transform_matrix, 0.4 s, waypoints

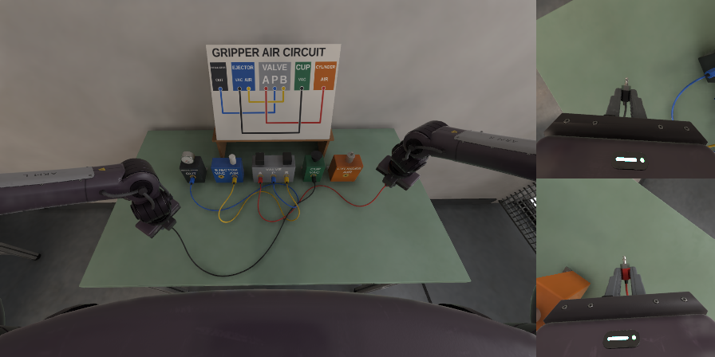R 539 -435 79, 23 -26 -94, -76 -65 0, 15. L 385 330 78, 17 30 -94, 86 -52 -1, 15. Base. Head 0 56. Camera 127 -1 708, 56 0 -83, 0 -100 0
right matrix: 0.610 -0.760 0.226 0.539 -0.713 -0.650 -0.263 -0.435 0.346 -0.001 -0.938 0.079; gripper: 0.015
left matrix: 0.487 0.857 0.170 0.385 0.804 -0.516 0.296 0.330 0.342 -0.007 -0.940 0.078; gripper: 0.015
base: 0.000 0.000 0.000
head: 0.000 0.969

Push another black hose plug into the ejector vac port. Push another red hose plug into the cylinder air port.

right matrix: 0.828 -0.472 0.303 0.510 -0.446 -0.881 -0.157 -0.367 0.341 -0.005 -0.940 0.079; gripper: 0.000
left matrix: 0.774 0.568 0.279 0.432 0.534 -0.823 0.195 0.258 0.340 -0.002 -0.940 0.078; gripper: 0.000
